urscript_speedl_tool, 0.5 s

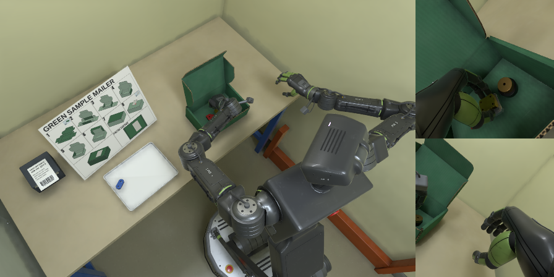R 426 1092 810, -34 85 39, -56 -52 64, 45, tips 15 17 125, 21 77 125, 4 77 125, -13 77 121, -27 80 110. L 160 1250 777, -2 100 1, 39 2 -92, 26, tips 15 -23 124, 24 -64 125, 6 -65 125, -10 -42 56, -22 -42 51. Base. Camera 1280, 8 89 44, 100 -8 0

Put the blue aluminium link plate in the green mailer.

speedl(in_tool([0.000, 0.000, 0.000, 0.00, 0.00, 0.00]), a=5) # right
rq_move(134) # right
set_thumb([0.000, 0.000, 0.000]) # right
set_index([0.000, 0.000, 0.000]) # right
set_middle([0.000, 0.000, 0.000]) # right
set_ring([0.000, 0.000, 0.000]) # right
set_little([0.000, 0.000, 0.000]) # right
speedl(in_tool([0.000, 0.000, 0.000, 0.00, 0.00, 0.00]), a=5) # left
rq_move(101) # left
set_thumb([0.000, 0.021, 0.000]) # left
set_index([0.000, -0.034, 0.000]) # left
set_middle([0.000, -0.032, 0.000]) # left
set_ring([0.000, 0.002, 0.016]) # left
set_little([-0.001, 0.003, 0.011]) # left
set_base([0.000, 0.000, 0.000])
